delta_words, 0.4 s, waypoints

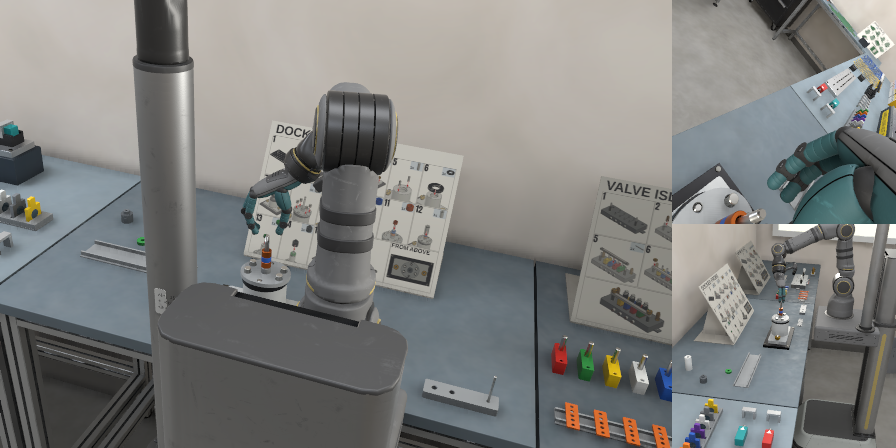R -69 542 949, 2 100 -2, -100 2 10, 28, tips 12 19 105, 20 59 106, 5 60 105. Base. Camera 1592, 5 48 87, 100 -9 0

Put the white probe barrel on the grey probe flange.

R up 23 tipaway 0 open 1t500500500i500500500m500500500 B500500500
